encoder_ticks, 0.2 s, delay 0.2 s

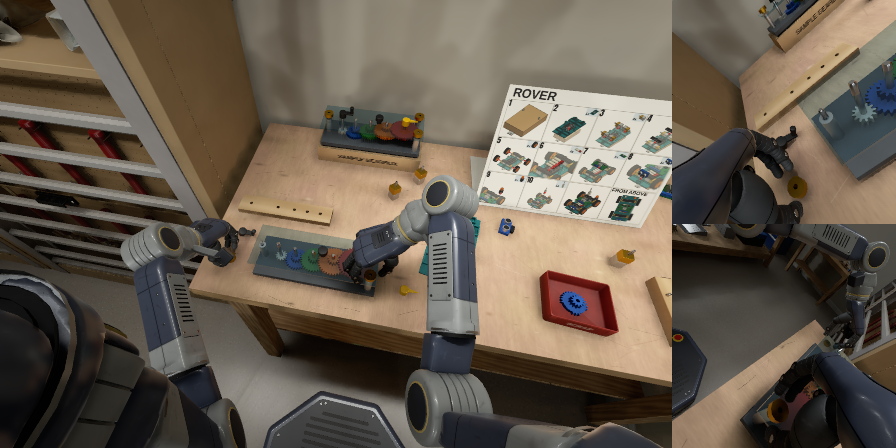R joints -38 28 30 83 25 -112 -90, 403 6 84, 1 0 -100, -34 94 0, 34, tips 15 22 124, 24 71 125, 6 71 125, -10 40 66, -22 39 60. L joints 92 -2 -56 104 21 -72 -38, 412 346 33, 0 0 -100, -100 1 0, 34, tips 15 -23 125, 24 -71 125, 6 -72 126, -10 -40 66, -21 -39 60. Torso joints 655. Base. Head 12 55. Camera 103 16 685, 56 12 -82, 21 -98 0
1618,2371,2386,2992,2330,779,1026,34,15,22,124,24,71,125,6,71,125,-10,40,66,-22,39,60,3095,2028,1410,3227,2282,1223,1619,34,15,-23,125,24,-71,125,6,-72,126,-10,-40,66,-21,-39,60,655,0,0,2048,2185,2674

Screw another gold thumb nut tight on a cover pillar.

1617,2370,2386,2992,2330,780,1028,23,15,28,124,24,64,125,6,66,125,-10,40,66,-22,39,60,3094,2028,1410,3227,2282,1223,1619,34,15,-23,125,24,-71,125,6,-71,126,-10,-40,66,-21,-39,60,655,0,0,2048,2184,2673
